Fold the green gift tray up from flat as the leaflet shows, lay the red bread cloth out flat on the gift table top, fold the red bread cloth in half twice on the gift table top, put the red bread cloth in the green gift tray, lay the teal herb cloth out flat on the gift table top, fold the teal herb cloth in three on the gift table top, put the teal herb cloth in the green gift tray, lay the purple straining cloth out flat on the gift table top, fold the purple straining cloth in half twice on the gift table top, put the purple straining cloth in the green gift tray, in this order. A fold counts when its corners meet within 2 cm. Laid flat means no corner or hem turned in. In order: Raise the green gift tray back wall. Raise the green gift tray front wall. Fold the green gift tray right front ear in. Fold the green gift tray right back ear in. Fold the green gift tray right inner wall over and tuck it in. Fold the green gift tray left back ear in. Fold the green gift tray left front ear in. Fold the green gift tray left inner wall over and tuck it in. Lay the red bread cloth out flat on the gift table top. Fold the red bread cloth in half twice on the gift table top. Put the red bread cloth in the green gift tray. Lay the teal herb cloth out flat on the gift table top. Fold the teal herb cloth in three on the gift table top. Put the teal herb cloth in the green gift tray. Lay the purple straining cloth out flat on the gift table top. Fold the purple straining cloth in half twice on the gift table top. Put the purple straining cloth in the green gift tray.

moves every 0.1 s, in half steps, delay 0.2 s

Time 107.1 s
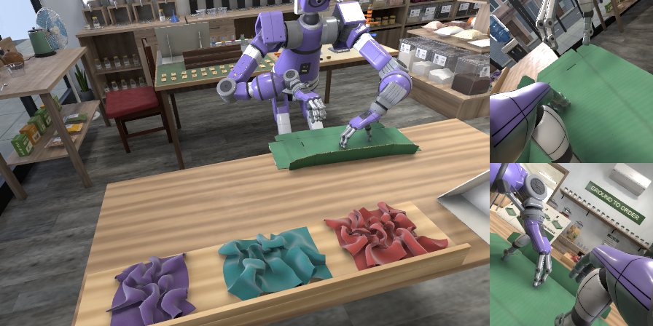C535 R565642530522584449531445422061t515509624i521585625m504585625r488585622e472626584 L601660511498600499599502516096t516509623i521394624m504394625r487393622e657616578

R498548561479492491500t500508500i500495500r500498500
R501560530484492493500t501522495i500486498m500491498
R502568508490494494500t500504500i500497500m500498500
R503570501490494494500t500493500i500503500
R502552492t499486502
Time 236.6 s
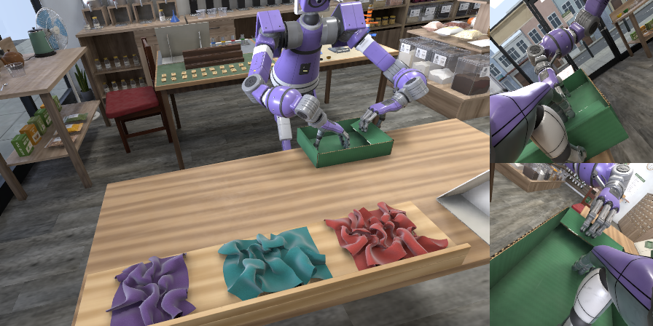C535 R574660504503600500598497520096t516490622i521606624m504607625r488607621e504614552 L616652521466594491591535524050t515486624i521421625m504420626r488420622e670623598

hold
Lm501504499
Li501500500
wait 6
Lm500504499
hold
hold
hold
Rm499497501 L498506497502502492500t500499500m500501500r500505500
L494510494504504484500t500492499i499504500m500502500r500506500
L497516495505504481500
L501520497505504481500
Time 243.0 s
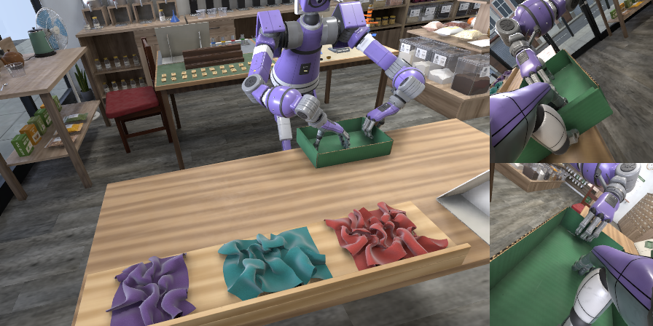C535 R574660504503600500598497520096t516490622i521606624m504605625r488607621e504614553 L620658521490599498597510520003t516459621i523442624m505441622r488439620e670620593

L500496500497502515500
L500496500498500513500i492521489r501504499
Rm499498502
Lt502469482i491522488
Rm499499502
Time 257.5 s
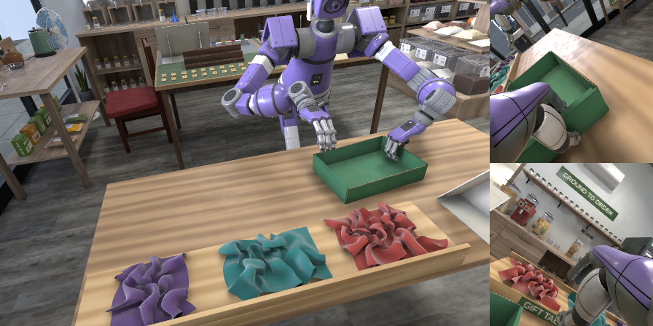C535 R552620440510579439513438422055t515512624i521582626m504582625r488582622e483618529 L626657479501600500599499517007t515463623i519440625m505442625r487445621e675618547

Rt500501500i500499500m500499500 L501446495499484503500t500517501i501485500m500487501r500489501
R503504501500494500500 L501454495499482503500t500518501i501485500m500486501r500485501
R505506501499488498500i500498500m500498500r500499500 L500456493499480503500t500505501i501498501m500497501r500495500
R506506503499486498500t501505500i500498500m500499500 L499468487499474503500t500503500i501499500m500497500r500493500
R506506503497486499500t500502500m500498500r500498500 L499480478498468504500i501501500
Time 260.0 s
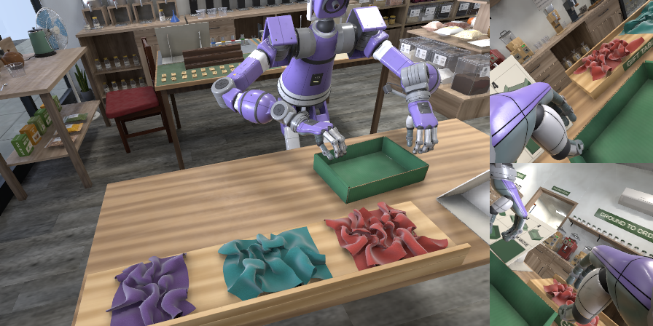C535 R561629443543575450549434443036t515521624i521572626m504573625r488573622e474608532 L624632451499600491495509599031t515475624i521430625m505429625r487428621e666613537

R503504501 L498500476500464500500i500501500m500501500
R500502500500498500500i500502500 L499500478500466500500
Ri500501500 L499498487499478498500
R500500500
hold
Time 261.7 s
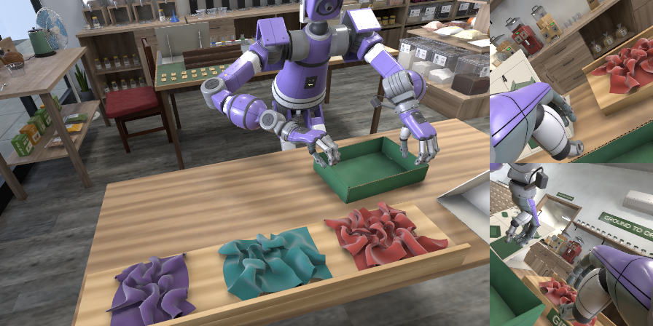C535 R554630435547574453552433447034t515522624i521571625m504572625r488572622e464604520 L616632436503600491463510592032t515477624i521430625m504430625r487429621e646612520

B524467501
B522470501
B519476500
B515481500
B510487500
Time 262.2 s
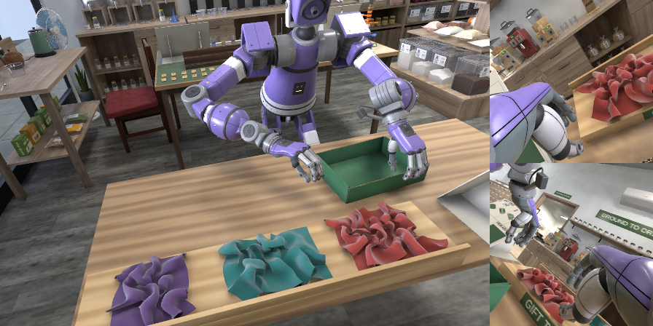C535 R539630419547574453552433447034t515522624i521571625m504572625r488572622e449603503 L601632420504600491462510592032t515477624i521430625m504430625r487429621e631612504

B505494500
hold
hold
hold
hold
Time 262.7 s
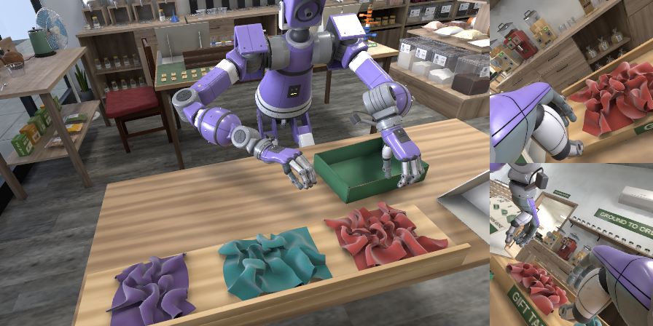C535 R533630412547574453552433447034t515522624i521571625m504572625r488572622e443603497 L595632413504600491462510592032t515477624i521430625m504430625r487429621e625612498

hold
hold
R516514491504510502500t500501500i500499500m500499500r500499500 L503506494502514499500i500501500m500501500r500501500
R528528480507520505500t501500500m501500500r500498500 L505512488503528501500i499500500m500499500r500502500
R532534475508524507500t500505500i500497500m500499500 L507516484504534500500t500495500i500503500m500501500
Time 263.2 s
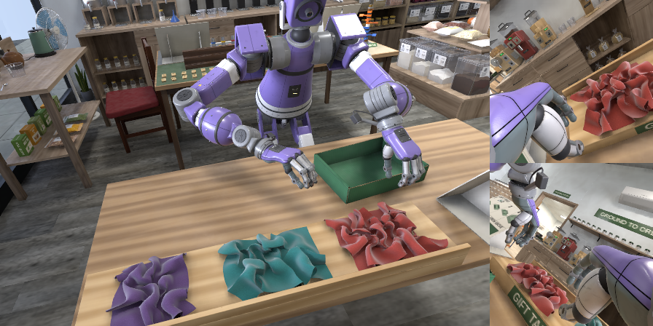C535 R533630412547574453552433447034t515522624i521571625m504572625r488572622e444603498 L595632413503600491462510592032t515477624i521430625m504430625r487429621e626612499

R531532473508526507500t500501500i500499500m500498500 L505514485504534500500t500498500i500501500m500501500
R532532475508526507500t500505499i500497499 L504512484503534501500t500495499i500503499m500502500
R532532475508526507500t500499500i500499500r500499500 L504514484503532501500t500501500i500501500r500501500
R532534475508526507500 L504514484504532500500m500501500
R530532476508524507500 L504514484504534500500t500501500m500501500r500501500
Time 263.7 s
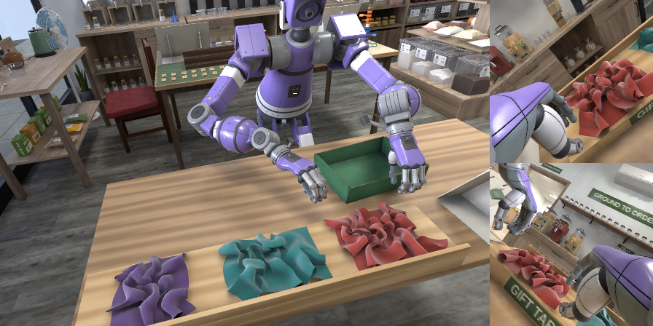C535 R540638406533580451543440432029t515525624i521569625m504570625r488570622e457619495 L596635410502600494490506599027t515473624i521432625m504431625r487430621e629611500

R522526483507518505500 L503514485504534502500t500497500i500501500
R516520488505510504500 L505514485504534502500t500499500m500501500r500501500
R509520492502506503500 L505514485503534501500t500496500i500503500
R508520493503504501500 L503514485503532498500t500501500i500500501m500501500
R506518494503504501500 L502520487505526497500i500499500
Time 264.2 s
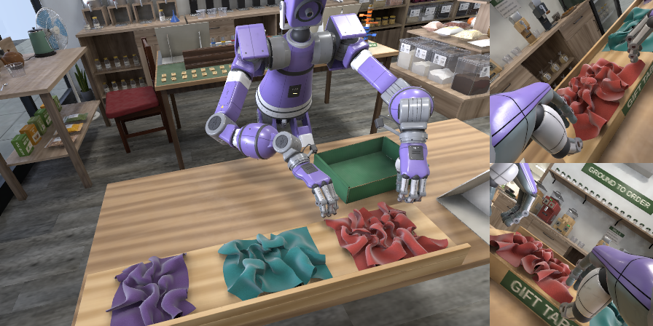C535 R547646400520585452533448421029t515525624i521568625m504569625r488570622e471626491 L597639406500600498521502598024t515472624i521433625m504432625r487432621e628609498

R506516494 L501524490506520499500
R503516498 L500526493506518499500
R502514499 L501526495505518497500
R500512500 L500522496
R500512500 L501518497
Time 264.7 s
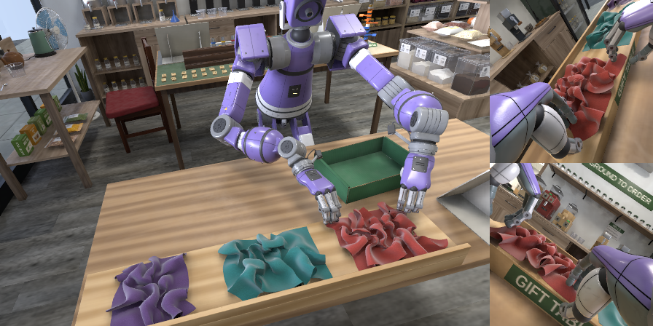C535 R548650399518586453531449420029t515525624i521568625m504569625r488570622e475628491 L598644403501600503542497591025t515473624i521433625m504433625r487432621e623605494

R500510500 L500516500
R500510500 L501516502
R500512500 L500516500
R500516500503500501500 L502516499
Rm500499501 L502516499502500499500
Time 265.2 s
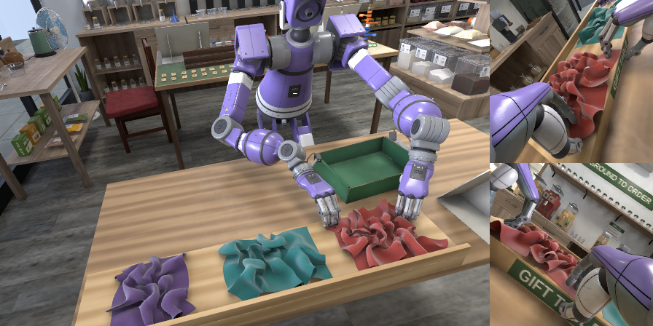C535 R548653399518586452531449420029t515525624i521568625m504570625r488570622e475629492 L598650402502600504548495588025t515473624i521433625m504433625r487432621e620605493

Lm500499501
Rm500498501 Lt500498500i500500501r500505500
Lt501493499i500502500m500500501
Rm500497501 L504514502t501491498i500503499
R500512500 L504510507t500495499i500501500m500499500r501500500
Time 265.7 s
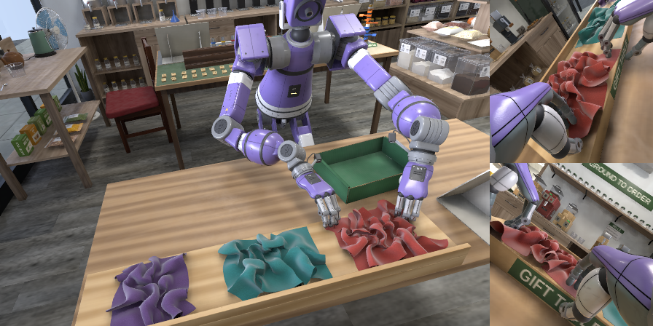C535 R548654399519586452531449420030t515524624i521569625m504570625r488570622e476630492 L598650402502600503548496588023t515473624i521435625m504435624r487432621e620605493

R498508501503500501500 L504506511t500503500i500497500m500497500r500496500
R499510503500500500500 L503506517500500500500t499507501i500496501m500496501r500494500
R499510505497500499500 L501506522497500502500t500508501i500496501r500494500
R500510507496500498500m501497499e493506508 L500506525495500503500i500496501m500497501
R499510505496500498500m501495499 L499508526496500505500i500497500m500497500
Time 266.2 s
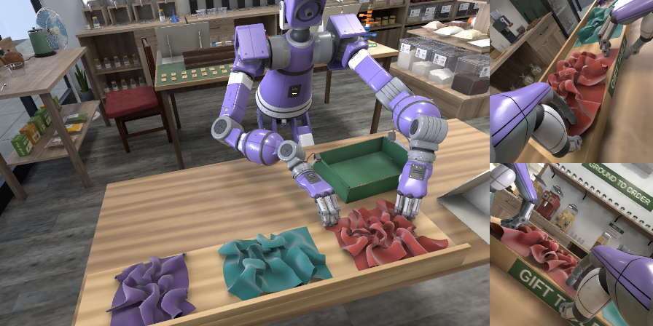C535 R548653399519585451531448421030t515524624i521568625m504570626r488570622e475630492 L598650404502600503548497588023t515471624i521433625m504433624r487433621e622607495

R497510506496500498500m501495498 L498510524489498509500t500501500m500498500e537530536
R498510508496500498500m500495498 L500512521481496511500i501499500
R498510508495500499500m500494498 L500514521477496513500
R499510505495500499500 L500514521477496513500
R499510505496500498500 L501514518479496512500i500501500
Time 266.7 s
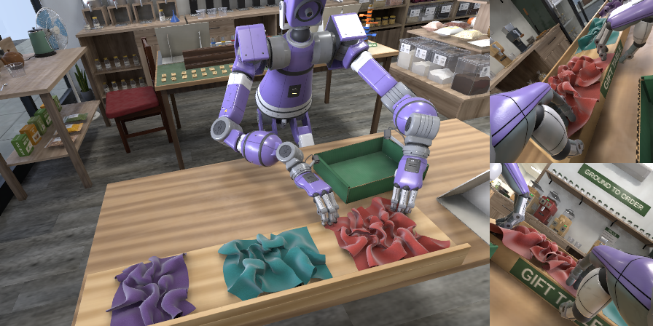C535 R548654401521582447530443423030t515524624i521569625m505571626r488570622e474632495 L598651409496600491546509588032t515476624i521429625m504429625r488430621e632615504

R497510506496500498500m500494499 L499512514481496511500
R498510508495502499500 L499512514481496511500m501502501
R497510506495502499500 L499512514479496512500i500501500m501503501
R500510507496500498500m500494498 L501512513480494509500
R499510505496500498500 L498512513482494508500m500504500
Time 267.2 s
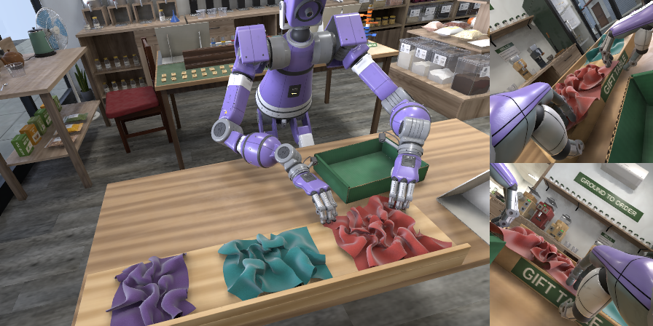C535 R547654402522578442529438427030t515524624i521569626m504570626r488570622e474636499 L597652412486595471541532586033t515476624i521429626m504428625r488430621e638625516

R499510505495500499500 L497512511482496508500m500505499
R497510506495500499500 L499512510483496507500
R499508505m500494498 L501510506491498505500m500505498
hold
R500508500 Lm500505498
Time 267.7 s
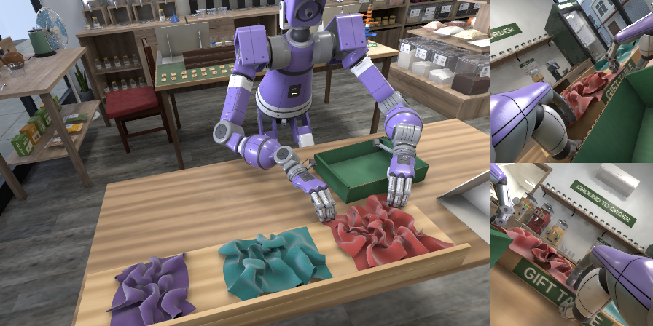C535 R547655404524574437527433431030t515524624i521569626m504569625r488570622e475639503 L597653415481586453534551579032t515476624i521430626m504428626r488430621e639632526

hold
Rt500502500i500497500m500498500r500497500 Lt500498500i500503500m500502500r500502500
R502506499t500504499i500497499m500499500r500494500 L497504499t500496500r500506500
R501504497t501513497i500492498m500497499 L496504498t501487497i499508498m500504499
R501502495t500503500i500496499m500501500r500498500 L495502496t500497500i500504500m500505500r500503500
Rt501507499i500494499m500498500r500498500 L498502497t500497499i500504499m500501499r500503500
